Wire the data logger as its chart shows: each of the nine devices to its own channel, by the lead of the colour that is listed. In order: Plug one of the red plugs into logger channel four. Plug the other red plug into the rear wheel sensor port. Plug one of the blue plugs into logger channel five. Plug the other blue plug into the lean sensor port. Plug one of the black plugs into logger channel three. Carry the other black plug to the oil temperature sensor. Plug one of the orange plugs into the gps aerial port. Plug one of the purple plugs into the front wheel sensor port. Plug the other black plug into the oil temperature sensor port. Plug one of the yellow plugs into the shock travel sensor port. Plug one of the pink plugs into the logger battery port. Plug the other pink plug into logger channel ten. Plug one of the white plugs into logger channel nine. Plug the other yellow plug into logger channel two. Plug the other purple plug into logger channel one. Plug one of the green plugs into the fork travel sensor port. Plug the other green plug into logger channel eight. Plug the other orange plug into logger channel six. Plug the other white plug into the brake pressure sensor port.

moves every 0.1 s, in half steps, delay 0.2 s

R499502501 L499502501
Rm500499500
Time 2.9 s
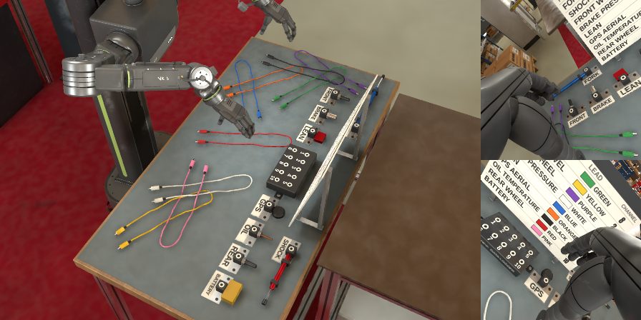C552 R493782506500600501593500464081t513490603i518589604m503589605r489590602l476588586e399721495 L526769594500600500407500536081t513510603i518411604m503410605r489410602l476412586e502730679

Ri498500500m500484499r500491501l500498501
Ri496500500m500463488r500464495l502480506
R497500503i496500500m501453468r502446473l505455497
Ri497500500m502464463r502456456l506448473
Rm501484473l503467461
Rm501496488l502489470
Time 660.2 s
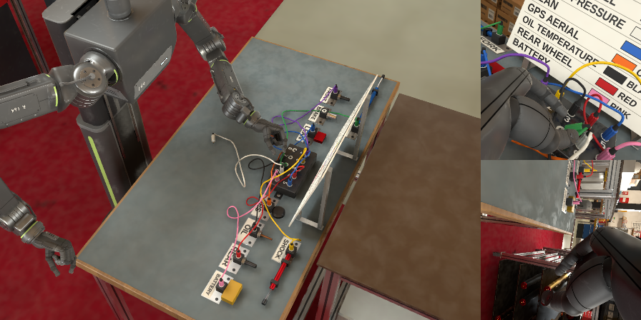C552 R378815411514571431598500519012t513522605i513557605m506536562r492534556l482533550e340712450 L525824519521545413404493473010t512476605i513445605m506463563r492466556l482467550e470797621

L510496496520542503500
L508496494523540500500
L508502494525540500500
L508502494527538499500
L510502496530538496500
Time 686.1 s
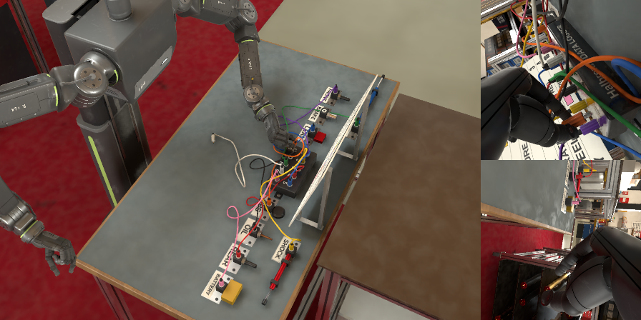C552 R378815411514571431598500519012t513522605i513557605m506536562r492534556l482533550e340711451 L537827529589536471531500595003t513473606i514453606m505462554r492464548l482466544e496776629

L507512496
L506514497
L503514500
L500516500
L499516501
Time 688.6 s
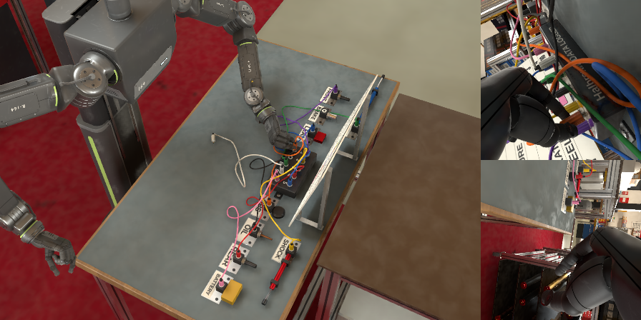C552 R378815411514571431598500519012t513522605i513557605m506536562r492534556l482533550e340711451 L538830529589535471531500595001t513471605i513452606m505462554r492464548l482465543e494779628

L501520507
hold
hold
Lt507480492m500500499
hold
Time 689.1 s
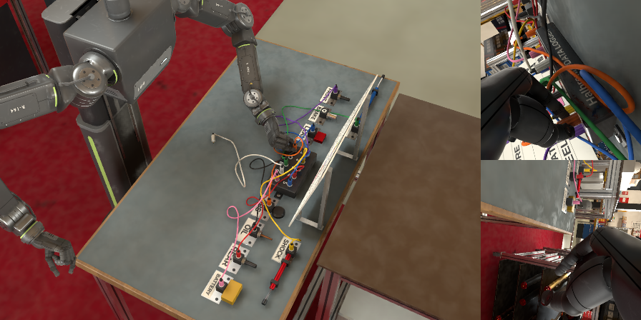C552 R378815411514571431598500519012t513522605i513557605m506536562r492534556l482533550e340712451 L537832529589535471531500595000t510470605i513451606m505462553r492463547l482465543e493780628

hold
L499510504t504490497i502513495
L497508503t500501500i500501500m500500501
L497508503i500499500
L497506503t501501500i500499500
L492500503t501502500i500499500
L484494507t501503500i500498500
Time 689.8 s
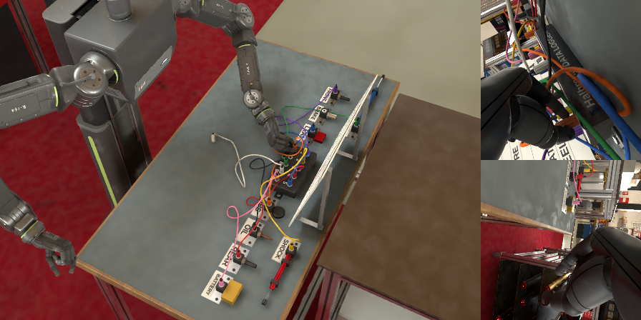C552 R378815411514571431598500519012t513522605i513557605m506536562r492534556l482533550e340712451 L537833530589536471531500595004t510471605i513448607m505462554r492463547l482465543e493780628

L477488508t501507500i500494499m500500502r500502502l500502502
L472480508t501505500i499495499m500502504r500501503l500501502
L465464510i500497499m500502504r500502505l501502505
L459450513t501500499m500500502r500500504l500500503
L456438515i500501500m500500502r500500502l500500502
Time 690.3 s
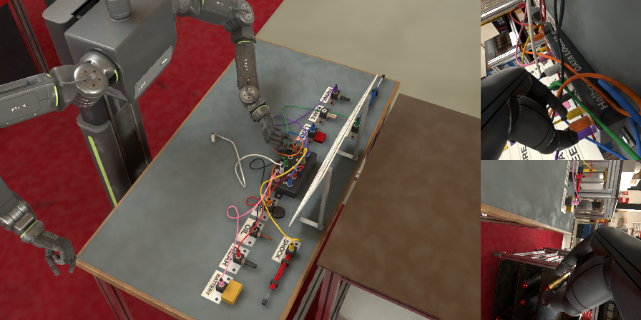C552 R378815411514571431598500519012t513522605i513557605m506536562r492534556l482533550e340711451 L533829531589536471531500595011t511477605i513444606m505463556r492465549l481466545e493778630

L458434514m500500502r500500502l500500501
L470454510t501500500m500500502r500501503l501501503
Lm500500502
L494500503m500500502
Lm500500502
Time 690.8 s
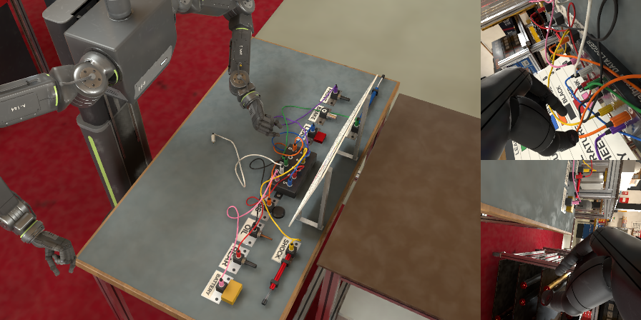C552 R378815411514571431598500519012t513522605i513557605m506536562r492534556l482533550e340711451 L524815533589536471531500595011t512477604i513444606m505464560r492466555l482467550e494770637

hold
L501506501m500499501
R499498501e500492500 L501500501e506488497
R499486501e500478500 L501486501e506474497
R500468503e500462500 L499470501m500500501e504460499
R501454501e500448503 L499454501e501450501
R501446501e499442504 L499448501e501446501
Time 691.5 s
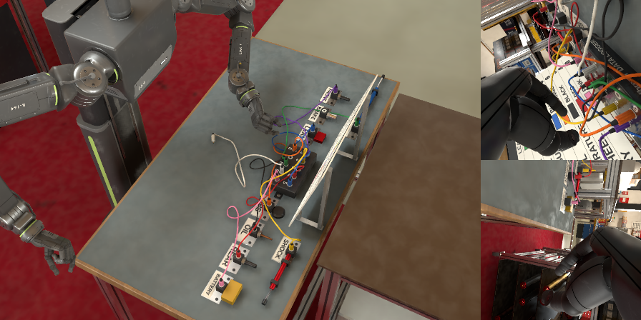C552 R378813411513571431598500519012t513522605i513557605m506536562r492534556l482533550e340710451 L524814533589536471531500595011t513477604i513444606m505463562r492466555l482467550e494768637

R499448501e500442503 L500448503e501444501
R499452501e500446500 L501452501e500446500
R499454501e500448500 L501454501e500448500
R501458501e500450500 L499458501e500450500
R500458503e500452500 L499458501e500452500
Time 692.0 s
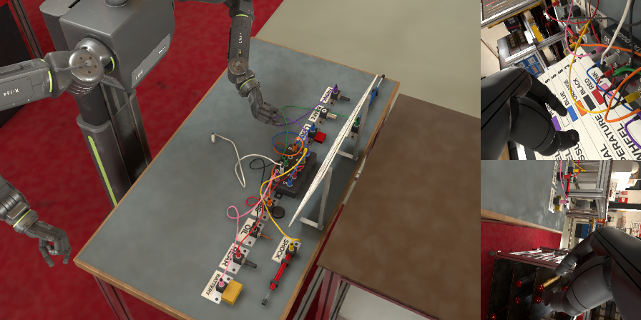C552 R378800411513571431598500519012t513522605i513557605m506536562r492534556l482533550e340695452 L524800533589536471531500595011t513477604i513444606m506464563r492466555l482467550e495755637

R500460503e500452500 L499460501e500452500
R499460501e500452500 L500460503e500452500
R499464501e500456497 L500466503e499454499
R500474500e501466493 L500476503e497460497
R501488501 L500490500
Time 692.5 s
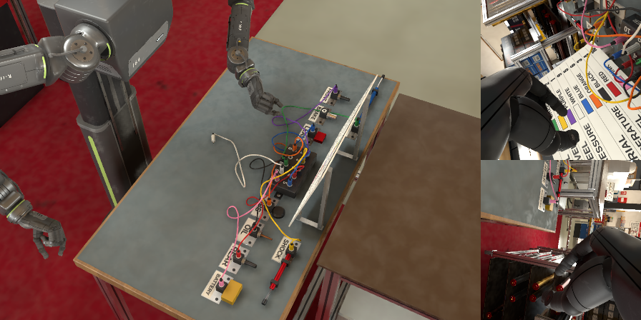C552 R378789411513571431598500519012t513522605i513557605m506536562r492534556l482533550e340685452 L524789533589536471531500595011t513477604i513444606m506464563r492466555l482467550e495744637

hold
hold
hold
L500506503
hold
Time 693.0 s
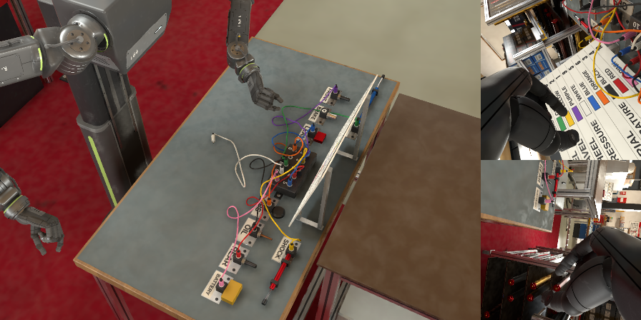C552 R378786411514571431598500519012t513522605i513557605m506536562r492534556l482533550e340683451 L524787533589536471531500595011t513477604i513444606m506464563r492466555l482467550e494741637

R499506501 L497506503i500502499
L490506504500498500500t500499500i500501499
L482506507500494503500i500501500
L472510508501490507500
L466512511501484510500
L462516513503476514500
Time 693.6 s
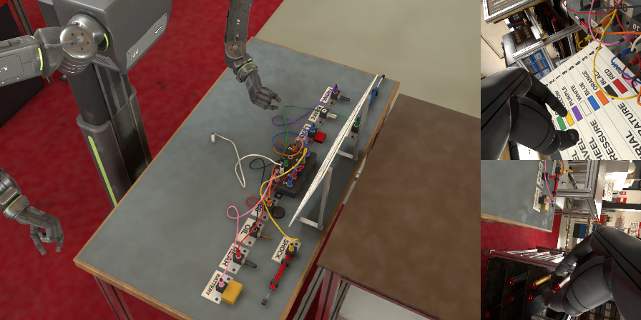C552 R378786411513571431598500519012t513522605i513557605m506536562r492534556l482533550e340683451 L522786534589537473529500596009t513476604i513445605m506463563r492466555l482467550e494741637

L459520513503470517500
L459524513504466521500
L458526514503464523500
L458526511503462523500
L459528510500462523500
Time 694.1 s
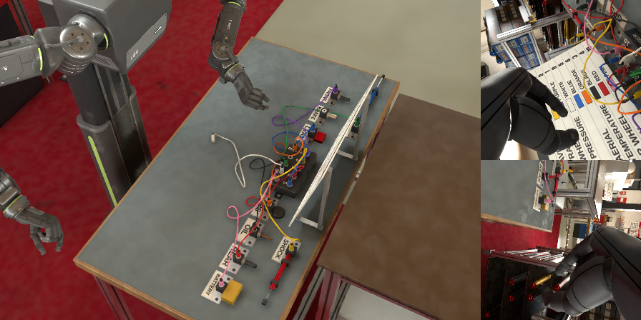C552 R378786411513571431598500519012t513522605i513557605m506536562r492534556l482533550e340683451 L513790537586550494507500600009t513476604i513446606m506463563r492466555l482467550e491748634

L460528508500462523500
L463528508497462523500
L465528510496462521500e452548474
L467530510494462523500e439550479
L467530510493462521500e426552480
